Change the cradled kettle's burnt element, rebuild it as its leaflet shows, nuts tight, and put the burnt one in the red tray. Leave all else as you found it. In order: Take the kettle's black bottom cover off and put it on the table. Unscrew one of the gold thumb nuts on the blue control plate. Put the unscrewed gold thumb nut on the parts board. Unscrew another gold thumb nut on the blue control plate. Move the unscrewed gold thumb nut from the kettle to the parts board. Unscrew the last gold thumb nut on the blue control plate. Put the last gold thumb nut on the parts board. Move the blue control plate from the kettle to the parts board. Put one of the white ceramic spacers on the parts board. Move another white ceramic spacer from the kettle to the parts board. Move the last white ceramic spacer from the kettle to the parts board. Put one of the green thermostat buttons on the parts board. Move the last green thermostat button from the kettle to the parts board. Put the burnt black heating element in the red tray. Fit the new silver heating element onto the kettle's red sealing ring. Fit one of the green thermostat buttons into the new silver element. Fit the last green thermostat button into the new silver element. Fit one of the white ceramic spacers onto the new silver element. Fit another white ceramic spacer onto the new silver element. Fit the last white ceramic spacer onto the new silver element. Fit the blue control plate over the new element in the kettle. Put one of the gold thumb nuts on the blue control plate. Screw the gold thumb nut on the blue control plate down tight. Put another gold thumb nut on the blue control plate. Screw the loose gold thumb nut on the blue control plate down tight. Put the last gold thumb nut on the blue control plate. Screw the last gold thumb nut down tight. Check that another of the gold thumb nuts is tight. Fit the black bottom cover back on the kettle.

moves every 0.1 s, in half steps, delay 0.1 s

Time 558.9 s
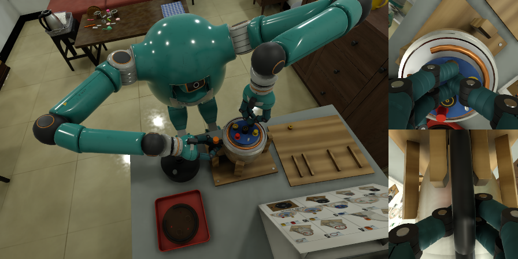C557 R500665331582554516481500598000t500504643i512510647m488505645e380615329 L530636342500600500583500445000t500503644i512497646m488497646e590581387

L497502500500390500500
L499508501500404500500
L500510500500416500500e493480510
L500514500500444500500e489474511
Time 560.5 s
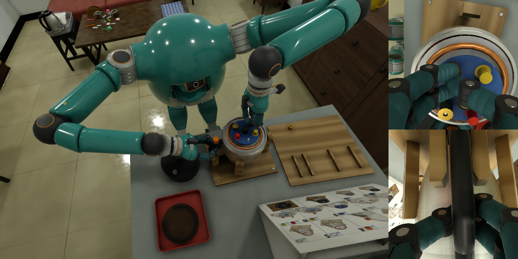C557 R500665331582554516481500598000t500504643i512510647m488505645e380615329 L529639343500600500507500400000t500501642i512497644m488497646e591582386

L507524496500620500500e510524493
L507524493501622501500e509522492
L509526492500622500500e507524490
L507526490500620500500e507524490
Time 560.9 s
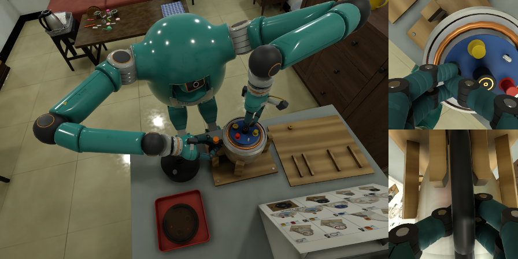C557 R500665331582554516481500598000t500504643i512510647m488505645e380615329 L529639343499600500435499424000t500500643i512496644m488496646e592585385

L504524490501620499500t500496499i500506499m500506498e506524489
L506524489501620501500t500500501i500503500m500503499e503524489
L504524487501622501500e506526489
L502524487500622500500t500499500i500504500e504524487
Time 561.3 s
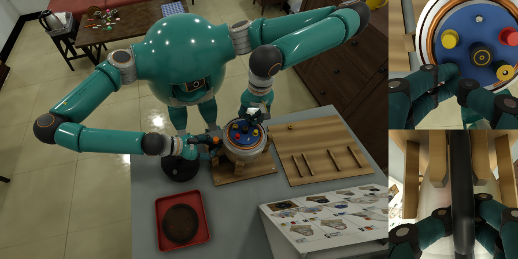C557 R500665331582554516481500598000t500504643i512510647m488505645e380615329 L530639344499600500401499513000t500501643i512497644m488496646e593589383

Rt500507496i500492496m500493497 L500524489500622500500t500498500m500505498e503522489
Ri500494498m500492497 L497524489501620501500t500497499i500505500e503522489
Rm500492496 L496526490501622501500t500496499m500506498e503526486
Rt500508496 L496526493501622501500t500495498i500506499m500506497e500524486
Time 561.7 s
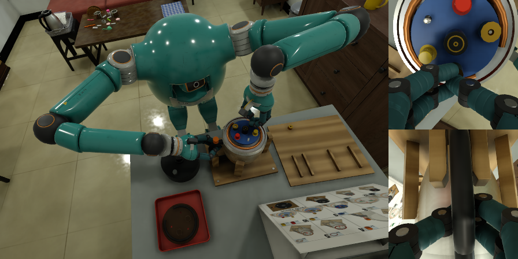C557 R500665331582555516481500598000t500504643i512510647m488505645e379615329 L531639343500600500448500585000t500502643i512497645m488496646e594592382

L494526494503622500500t500497500i500503500m500504499e502522487
L496526496503622500500
L496526499503620500500
L497526500501596499500
